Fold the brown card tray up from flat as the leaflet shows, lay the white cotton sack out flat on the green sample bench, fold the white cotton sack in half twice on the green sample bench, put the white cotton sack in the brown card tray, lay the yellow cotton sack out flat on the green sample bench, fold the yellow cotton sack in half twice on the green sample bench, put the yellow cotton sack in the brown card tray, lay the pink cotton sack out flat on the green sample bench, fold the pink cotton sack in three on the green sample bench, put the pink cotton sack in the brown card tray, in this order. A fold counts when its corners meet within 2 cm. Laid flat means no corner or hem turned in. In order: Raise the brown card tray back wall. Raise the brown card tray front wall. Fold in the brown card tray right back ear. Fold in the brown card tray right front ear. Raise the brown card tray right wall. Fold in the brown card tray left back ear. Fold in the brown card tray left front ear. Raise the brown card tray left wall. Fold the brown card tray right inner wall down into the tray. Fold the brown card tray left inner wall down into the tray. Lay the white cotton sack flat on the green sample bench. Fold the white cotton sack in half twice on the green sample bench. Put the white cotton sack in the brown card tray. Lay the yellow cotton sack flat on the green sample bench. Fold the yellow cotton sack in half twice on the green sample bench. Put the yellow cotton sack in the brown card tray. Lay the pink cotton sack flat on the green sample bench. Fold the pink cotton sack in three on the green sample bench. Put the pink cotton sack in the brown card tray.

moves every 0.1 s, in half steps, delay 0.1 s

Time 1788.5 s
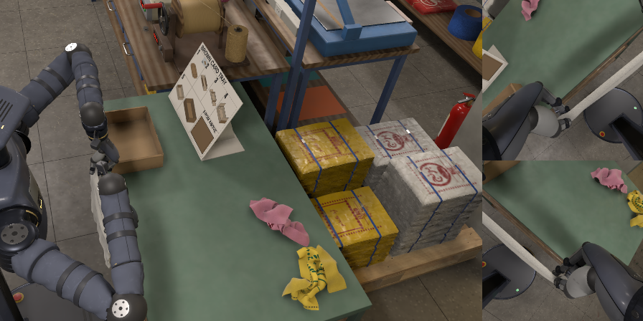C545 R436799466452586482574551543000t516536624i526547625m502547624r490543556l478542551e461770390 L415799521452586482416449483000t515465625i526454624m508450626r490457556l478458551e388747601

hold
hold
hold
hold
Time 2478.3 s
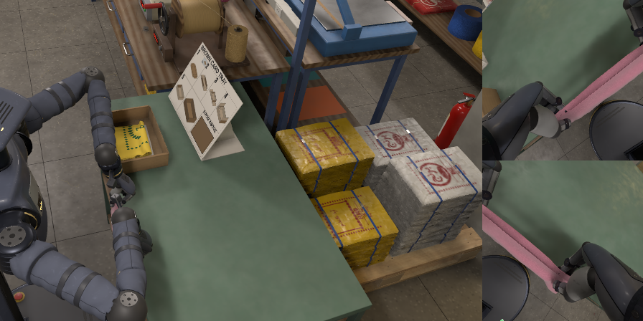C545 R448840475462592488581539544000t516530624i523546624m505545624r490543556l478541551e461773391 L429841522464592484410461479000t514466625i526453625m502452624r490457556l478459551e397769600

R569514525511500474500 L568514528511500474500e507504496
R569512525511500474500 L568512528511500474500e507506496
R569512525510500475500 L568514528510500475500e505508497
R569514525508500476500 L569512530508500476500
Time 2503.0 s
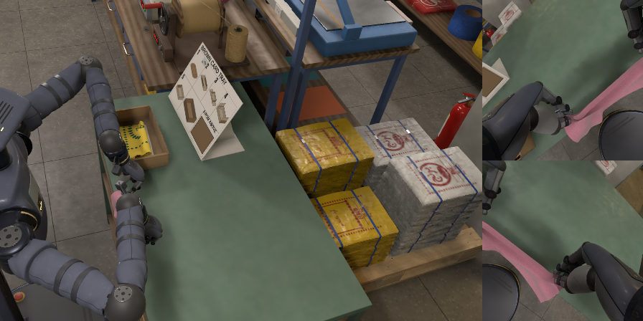C545 R457826478470595490583531547000t516540625i525551626m504549625r490543556l478542551e460764390 L439826525471595487407469479000t515462625i526452625m508450626r490457556l478458551e396757599

R577530528508500480500 L576530531508500480500
R575530529508500480500e509512518 L574530532508500480500
R576528531508500480500 L575530533508500480500
R578528530508500480500 L577528532508500480500
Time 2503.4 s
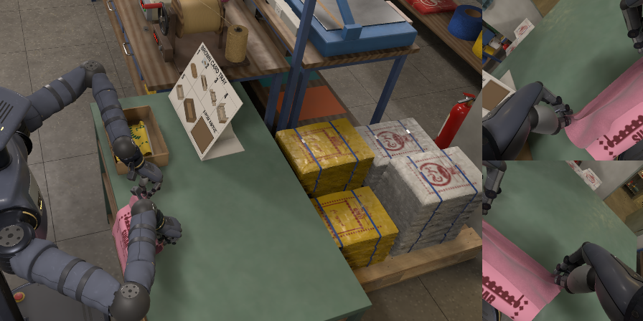C545 R473833484483598495586517548000t516540625i525551626m504549625r490543556l478542551e462768393 L455833531484598493404483478000t515462625i526452625m508450626r490457556l478458551e399761598

R578528530508500480500 L576528531506500481500
R580524529508500480500 L577524532506500481500e512518492
R581520531508502480500 L578522534506500481500e514516488
R581518531508502480500e510514529 L580518533508500480500e518516486
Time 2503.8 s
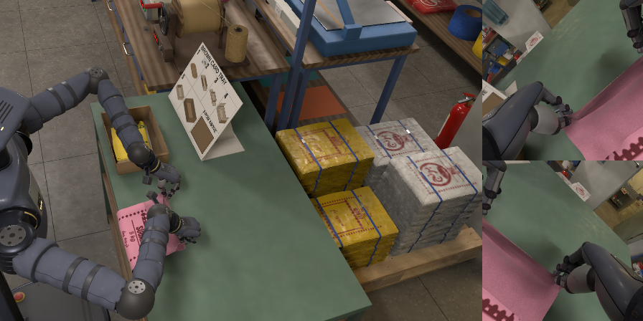C545 R490839491496600500587503549000t516540625i525551626m504549625r490543556l478542551e464773398 L472840538497600497403497478000t515462625i526452625m508450626r490457556l478458551e402766596

R581518531507500483500 L580520533509498482500
R580518529507500483500 L577520532507498483500
R574518527507500483500 L574518530505500484500
R564516524504500487500 L563514526504500487500
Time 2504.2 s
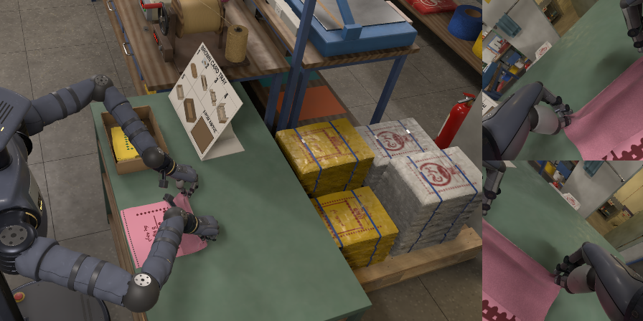C545 R507844497508600505587490549000t516540625i525551626m504549625r490543556l478542551e466777405 L489844545509600502403509477000t515462625i526452625m508450625r490457556l478458551e406770592

R552512518503502489500 L549512522503500489500e516512483
R538506512 L535508516503500492500
R524504508502500495500 L523504511502500495500
R513502504 L513502507
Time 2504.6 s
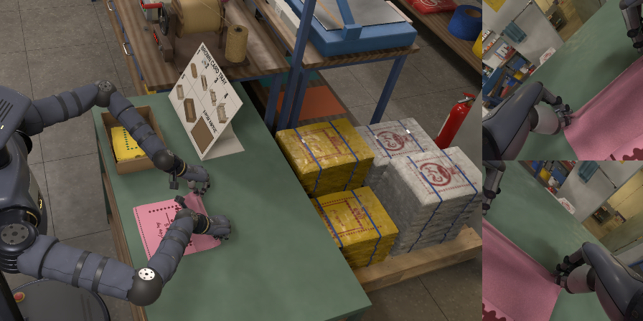C545 R517847501514599507586485548000t516540625i525551626m504549625r490543556l478542551e467780411 L498847548515599504404515478000t515462625i526452625m508450625r490457556l478458551e409774589

R507498501
hold
hold
R498498496502500499500 L497498499501500497500
R495498496501500497500 L495498498
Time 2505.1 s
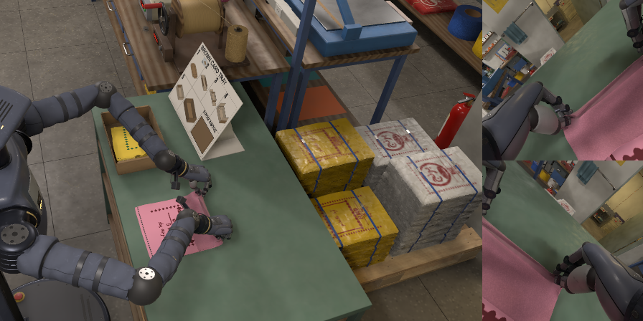C545 R518847502515599507586483548000t516540625i525551626m504549625r490543556l478542551e467780412 L500847549516599504404516478000t515462625i526452625m508450625r490457556l478458551e409774588

R491500496501500497500 L492500497501500497500
R491502496503500496500 L489500497503500496500
R488502495502500495500 L487502497502500495500
R488502495502500495500 L487502497502500495500
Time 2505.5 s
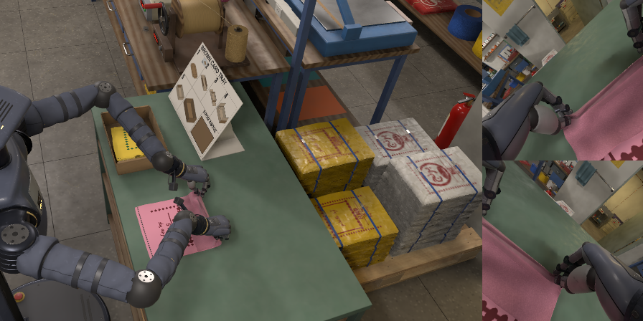C545 R517847501517598509586481548000t516540625i525551626m504549625r490543556l478542551e467781410 L499847548518598505404519478000t515462625i526452625m508450625r490457556l478458551e408775589

R488500495 L487502497
R488500495501500497500 L489500497503500496500
R493502495500500496500 L491500496
R494502496501500497500 L494500496501500497500
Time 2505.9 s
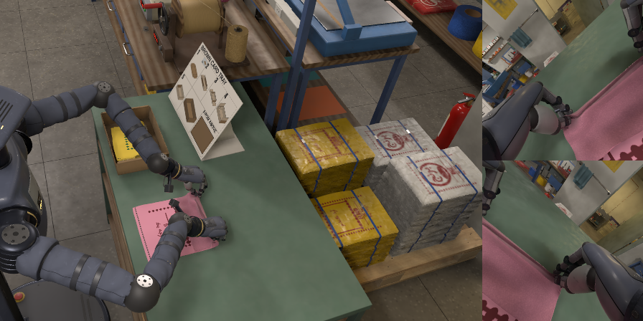C545 R514847500520597510585478548000t516540625i525551626m504549625r490543556l478542551e466783408 L496847548522597507405522478000t515462625i526452625m508450625r490457556l478458551e407776591

hold
L498502501
hold
hold
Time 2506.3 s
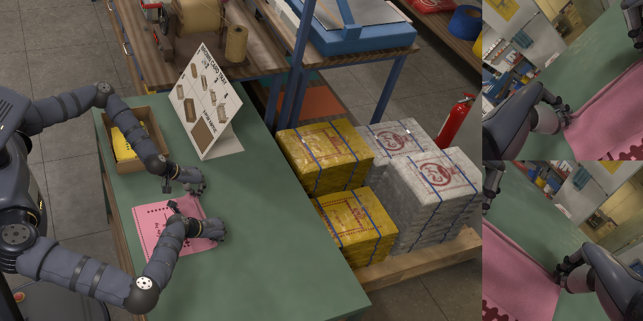C545 R514847500521597510585476548000t516540625i525551626m504549625r490543556l478542551e466783407 L496848547523597507405524478000t515462625i526452625m508450625r490457556l478458551e407777591

Rt502525489i496487495m501489494 Li494511495m497511494
Rt501513495i498497499m502499498r500499502l501499501 Lt501486494i498501499m498501497r500501502l500501501
Rt499489500i500518502m502520501r500499504l501497503 Lt500510499i500482502m498482500r500501504l501502505
Rt498472499i499529501m501529500r500497507l501498507 Lt500527499i500470501m499472500r500503507l500501506
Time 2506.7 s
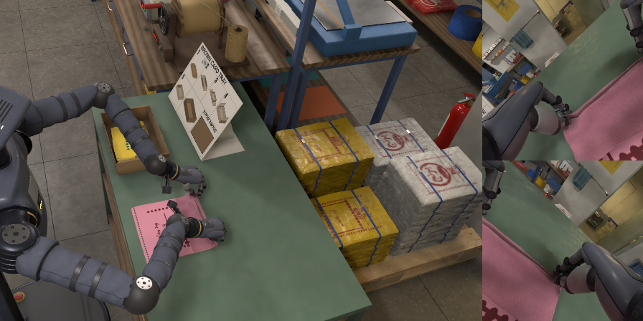C545 R514847500521597510585477548000t517539625i525551626m506550625r490542557l479541552e466783407 L495848547523597507405524478000t515462625i525449626m508448625r490458557l478459551e407777591

Rt498468499i499532498m500532500r500498507 Lt500532500i499471500m499474501r500502508l501502507
Rt499478499i499520497m500519499r500499505l500500504 Lt500521500i499479498m499481500r500501505
Li499491499r500500502
Rt500498500m500502500r500500502l500500501 Lt500503500r500500501l500500501
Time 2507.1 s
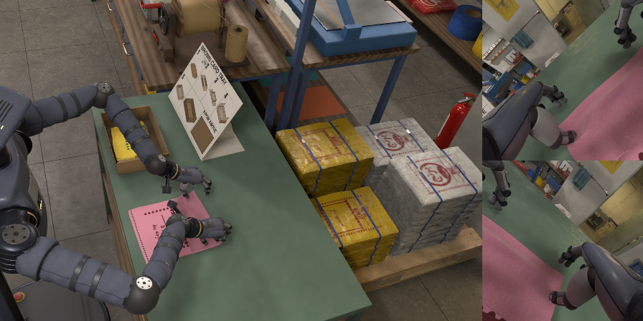C545 R514847500521597510585477548059t515510624i524583626m506584625r490540565l479539558e466783407 L495848547523597507405524478058t515490624i525417626m507418625r490460565l479461559e407777591

Rl500500501 Lt500501500m500499500
Lt500499500
Lt500499500
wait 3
L500498500
R500498500 L500498500499500503500
R500498500497500504500 L500496500498500505500
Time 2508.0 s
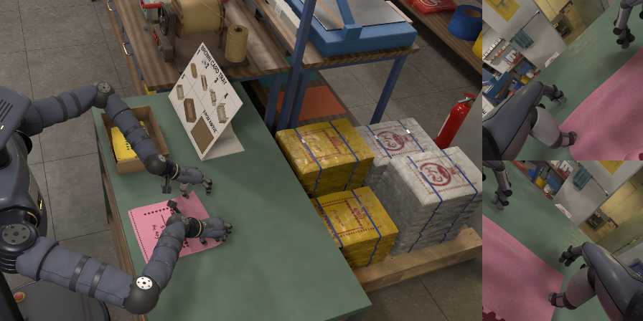C545 R514847500521597510585477548060t515509624i524584626m506585625r490540566l479539560e466783407 L495848547522597507405523478060t515491624i524416626m506416625r490460566l479461560e407777591

R502496499497500508500 L501496502496500506500
R502494499496500509500 L503494501497500508500
R502494499496500509500 L501494502497500511500
R501494502496500509500 L500494500497500511500
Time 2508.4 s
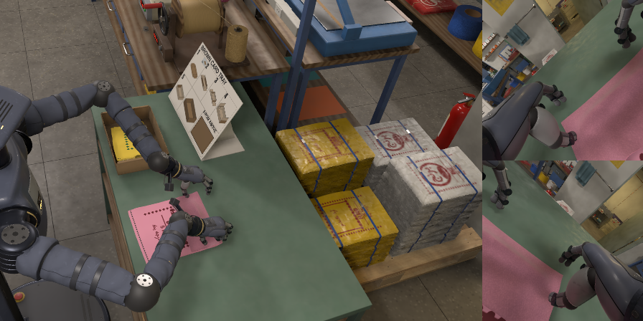C545 R514846500516598508586482548060t515509624i524584626m506585625r490540566l479539560e466781408 L496847547517598505404518478060t515491624i524416626m506416625r490460566l479461560e407775591

R501494502497500508500 L500494500497500508500
R500496500498500505500 L502496499498500505500
R500498500499500503500 Le504490495
R500498500
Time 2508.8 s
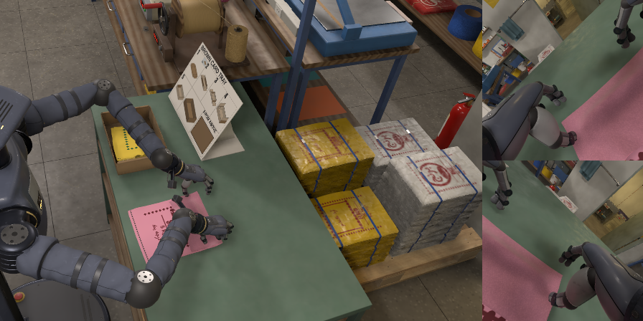C545 R514846500511599506587487549060t515509624i524584626m506585625r490540566l479539560e467779409 L496846547512599503403512477060t515491624i524416626m506416625r490460566l479461560e408773590

hold
hold
R497478499498500505500 L497476499497500504500
R493456495497500511500 L490454498494502510500
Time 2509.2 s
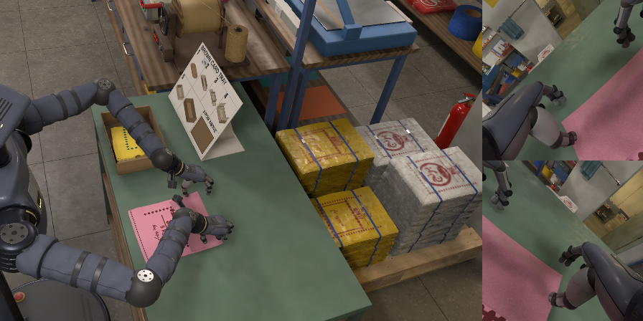C545 R514845500510599505587489549060t515509624i524584626m506585625r490540566l479539560e467779409 L495846547511599503403511477060t515491624i524416626m506416625r490460566l479461560e408772589

R471444479494496514500 L464444496494504514500
R447446462493494517500 L435446491496506518500e471452526
R427452450493492517500 L414450485496508518500e464452530
R419458442492490515500 L403458482495510516500
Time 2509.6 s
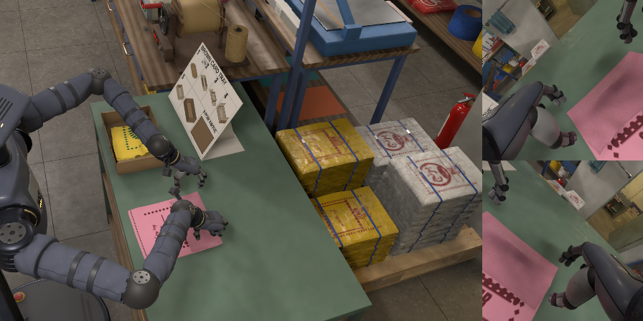C545 R505834494499600501586500551060t515509624i524584626m506584625r490540566l479539560e466771404 L485834546500600499402500480060t515491624i524416626m506416625r490460566l479461560e404764593

R416462442492490515500 L399464482495510516500
R418462445492490515500e474468444 L404464484495510516500
R432472454494492514500 L421470486496508513500
R451480466495494512500 L442478492497506511500
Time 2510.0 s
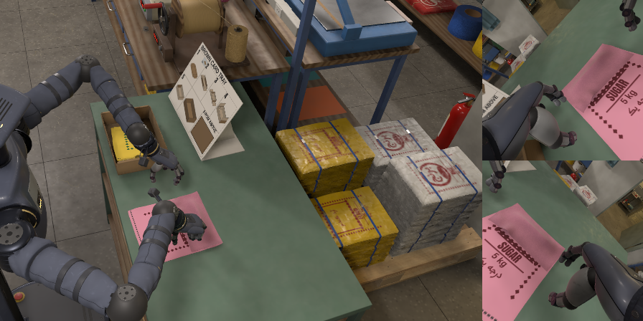C545 R487826482489599496581511557060t515509624i524584626m506584625r490540566l479539560e461766391 L464826542489599495401489487060t515491624i524416626m506416625r490460566l479461560e394758601

R475490481 L469490496
hold
L502500499499500503500
L502500499
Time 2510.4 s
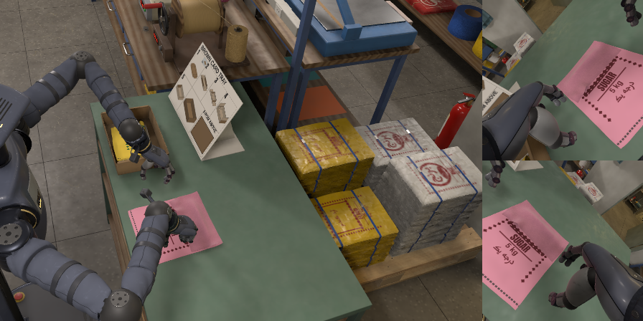C545 R482824478486599494580515559060t515509624i524584626m506584625r490540566l479539560e458764387 L458824541486599495402485489060t515491624i524416626m506416625r490460566l479461560e390756603

hold
R500502500t500496500i500505500m500504500 L500502500t500504500i500496500m500496500
R507518510503504496500t500488500i500513500m500513500 L510518493501494497500t500513500i500488500m500488500
R514538522504508491500t500486500i500514500m500514500 L521538485501488493500t500514500i500486500m500486500e531516482
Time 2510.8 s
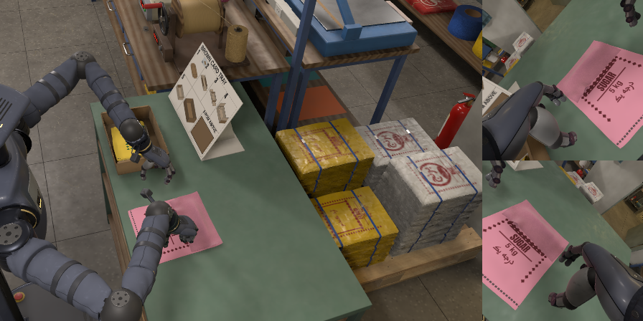C545 R483824479486599494580515558065t515507624i524587626m506587625r490540566l479539560e459764387 L459824541485599494402485489065t515493624i524413626m506413625r490460566l479461560e391756603

R522560534508512485500 L536562473502480490500e550532470
R525574541509514482500 L542574467501476488500e559544461
R522572534509512487500 L536570473501480488500e546546467
R514560524506508490500 L522558482500486491500e532538475
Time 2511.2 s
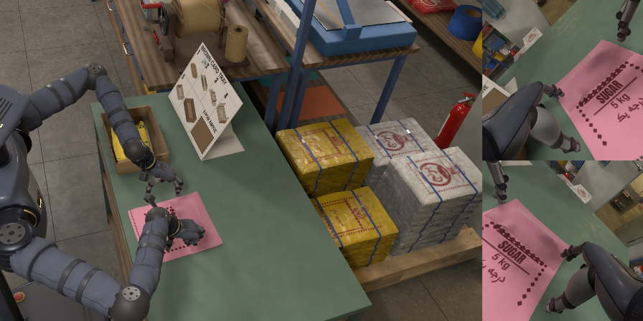C545 R488838486496600500586504551090t515494624i524599626m506599625r490540566l479539560e462770393 L467838535493600494404492475090t515505624i524401626m506401625r490460566l479461560e400762597

R505546511504504494500 L509544491e518530486
R499536503 L501532497501498497500
R499530498 L498528501
R500526500 L499524503
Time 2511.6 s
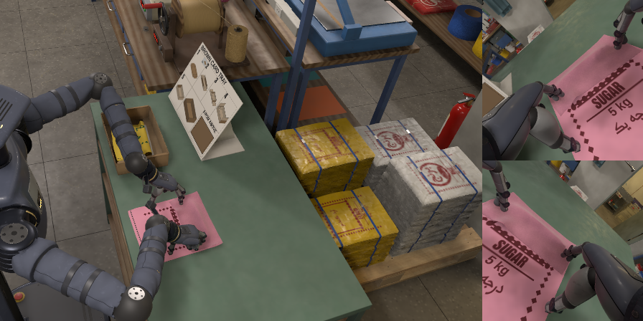C545 R489848488499600503587500549090t515494624i524599626m506599625r490540566l479539560e463777396 L469847533496600494405495470090t515506624i524401626m506401625r490460566l479461560e405769593

R500516500 L498516505501498502500
L496506509503496501500
R500502500 L494502510503496501500
L495502507502496499500
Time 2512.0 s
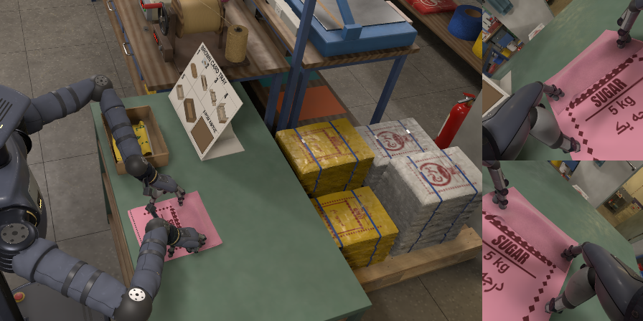C545 R489850488499600503587499549090t515494624i524599626m506599625r490540566l479539560e463780397 L468850535497600495405495468090t515506624i524401626m507401625r490460566l479461560e405771593

L496504506503496496500
L497504504504498494500m499500500
L498504501504500494500
hold
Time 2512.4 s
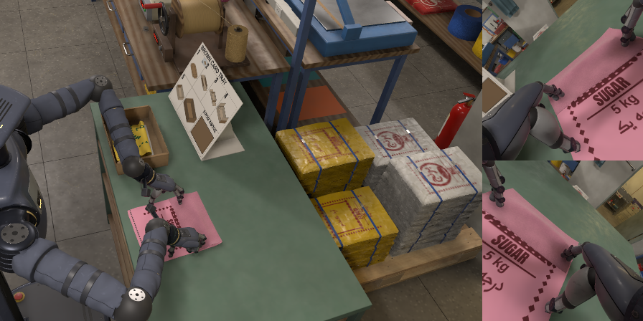C545 R489851488499600503587499549090t515494624i524599626m507599625r490540566l479539560e463780397 L468850536500600497406499467090t515506624i524401626m507400625r490460566l479461560e404772593

L500502500
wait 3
R500504500 L500504500m499501500
R500506500 L500508500
R500508500 L500512500500500500500
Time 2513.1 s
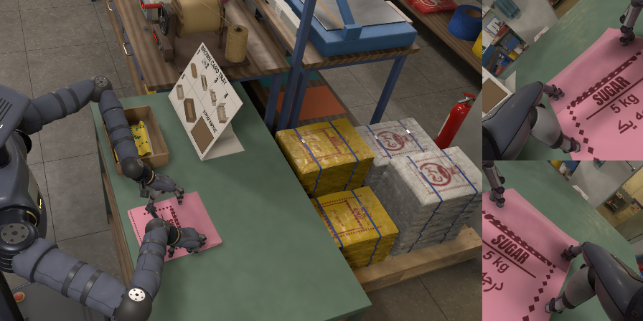C545 R489851488500600503587499549090t515494624i524599626m507599625r490540566l479539560e463780397 L468851536501600498406501467090t515506624i524401626m506400625r490460566l479461560e404773593

R500510500m499500501 L500512500m499501501
hold
R501510502 L501512502
hold
R502512499
Rt501500501
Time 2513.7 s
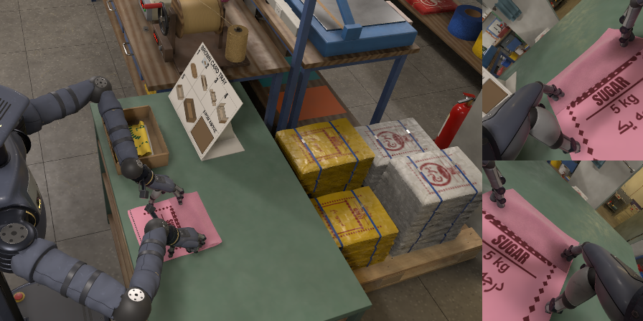C545 R489851489500600503587498549090t514494624i524599626m506599625r490540566l479539560e463780397 L468851536503600498406502467090t515506624i524401626m506401625r490460566l479461560e404773593

Lt500499501m500500502
Rt501504500i500498499m500497500 Lt500495501i500502500m500504501
R503512501i500496500m500495500 L501514502t500494500i500504499m500506500
R506512504i500496500 L505514504t500496500i500504500m500505500
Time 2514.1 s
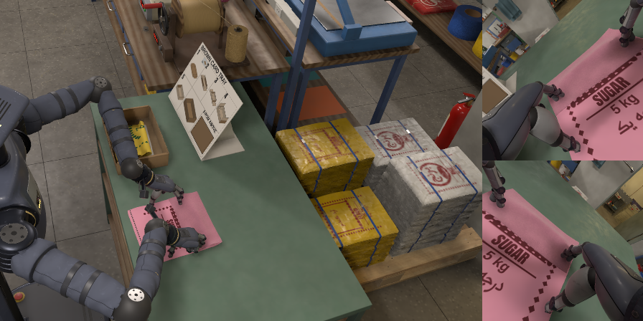C545 R489851489500600503587498549088t515495625i524597625m506599625r490540566l479539560e463780397 L468851536503600498406502467088t515505625i524402626m506402625r490460566l479461560e404773593

R508512503t500505500i500495500m500494500 L507512505t500495500i500504500m500505500
R508512503t500506500m500494501 L507512505t500494500i500506500m500506501
R508512503t500506500i500496500m500494501 L507512505i500504500m500506501
R508512503t500507500i500495500m500494501 L509512504t500494500i500504500m500506501
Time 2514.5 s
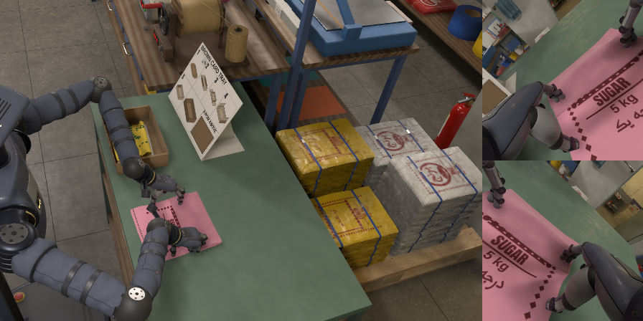C545 R491851489500600503587498549079t515499624i524592625m506593625r490540566l479539560e463780398 L469851536502600498406502467078t515501624i524409625m507407624r490460566l479461560e405773593

R510512502t500507501m500495501 L509512504t500493500i500505500m500506501
R510514502t500507501i500496500m500495501 L507512505m499505501
R510514502i500495500m500495501 L507514505t500493501i500505500m499505501
R510514502t500505500m499495501 L510512506t500494501i500505500m499505501
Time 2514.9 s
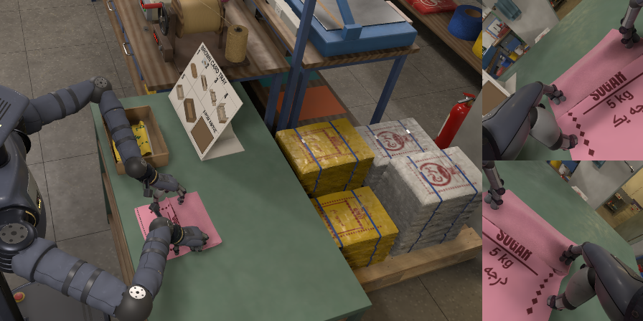C545 R492851490500600503587498549068t515504625i524587625m507587625r490540566l479539560e463780399 L471851537503600498406502467067t515495624i524414625m507413625r490460566l479461560e405773593

R511514503i500495500m499495501 L510512506t500494500i500505500m499505500
R511514503t500504500i500495500m499495501 L508514507t500496500i500505500m500505501
R510514502t500505500i500495500m499495500 L508512507500498500500t501496500i500505500m500505501
R510514502i500495500m500495501 L508512507t501495500i500505500
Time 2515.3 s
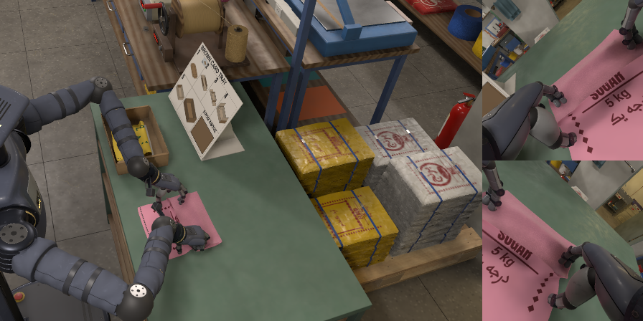C545 R494851491500600503587498550058t515506624i524580625m507579625r490540566l479539560e464780400 L473851538502600498406501467057t514492624i524420625m507420625r490460566l479461560e405773593

R510514502t500505500i500495500m500496501 L508512507i500505500m499504500
R512514501500502500500t500505500i500495500m500496501 L508512507501500502500t500495500i500505500m499505500
R509514500t500506500i500495500m499496501 L510512506t500494500i500505500
R509514500i500495500m499496501 L510512506t500494500i500505500m499504501
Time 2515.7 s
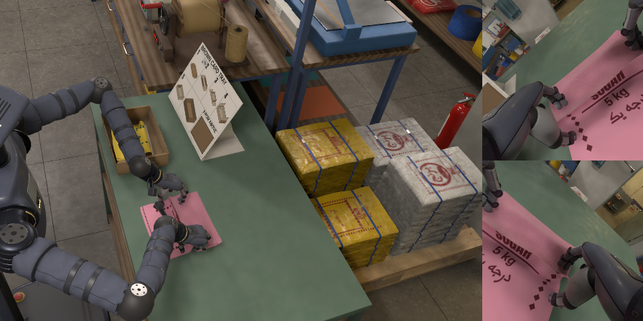C545 R496851492500600504587498549049t515509624i524574625m507573625r490540566l479539560e464780401 L474851538502600498406502467048t515490624i524427625m507426625r490460566l479461560e405773593

R512514501t500506500i500495500m499496500 L508512507t500494500i500505500m500504501
R512514501t500506500i500495500m500496500 L509510509t500494500i500505500m500504501
R512514501t500506500i500495500m500496501 L509510509502500499500t500494500i500505500m500504501
R512514501499500498500t500506500i500495500m500496501 L511512508t500495500i500505500m499504501
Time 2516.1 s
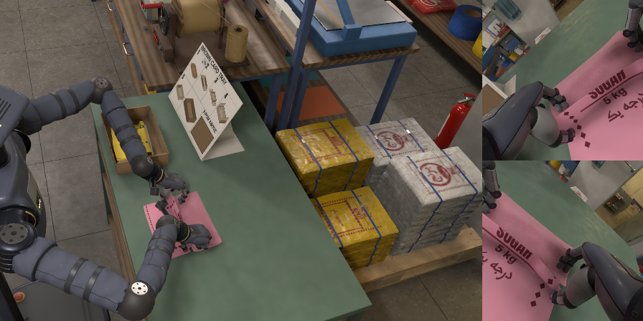C545 R497851493500600504587498549039t515513624i524567625m506567624r490540566l479539560e464780401 L476851539502600498406502467036t515484624i524433625m507433625r490460566l479461560e405774592

R512514501t500506500i500495500m500496501 L510512506t500495500i500505500m499504500
R512514501t500506500i500495500m500496500 L508512507t500495500i500505500m499504500
R512514501t500506500i500495500m500496500 L509512509t500494500i500505500m500504500
R512512501t500506500i500495500m500496500 L509512509502498499500t500494500i500505500m500504501
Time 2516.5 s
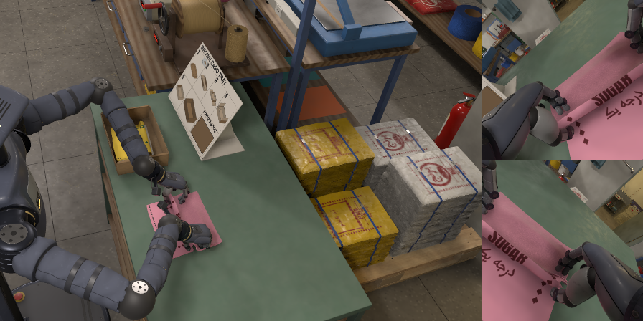C545 R499851493501600504587498550028t515518624i524561625m507561625r490540566l479539560e465780402 L477851540503600498406502467027t515480624i524439626m506439625r490460566l479461560e406774592

R512512501t500506500i500495500m500496501 L508512507t500494500i500506500m500503501
Rt500506500i499495500m500496501 Lt500494500i500506500m500504501
R505514497t500506500i499495500m500496501 L504514503500500500500t500494500i499506500m500504500
Rt500506500i500495500m500496500 Lt501494500i499506499m500504500
